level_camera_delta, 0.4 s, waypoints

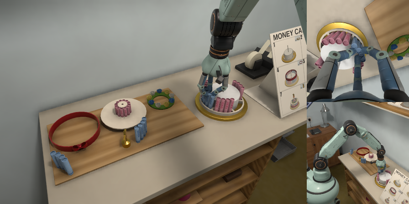R 193 467 629, -2 100 5, -81 -5 58, 14, tips 0 -13 147, 15 9 148, -12 6 146. Base. Camera 552, -2 63 78, 100 3 0

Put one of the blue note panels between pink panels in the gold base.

R499506506493504501487t500502499i495496498m501500500
